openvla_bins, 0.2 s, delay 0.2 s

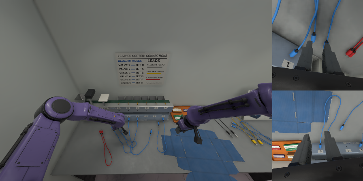R 275 249 564, -3 67 74, -98 11 -15, 30. L -158 306 761, -21 54 81, -82 35 -45, 24. Base. Head 0 38. Camera 787, 0 -79 -62

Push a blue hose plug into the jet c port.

128 128 128 128 128 128 82 127 134 139 129 128 129 60 128 128 128 128 128
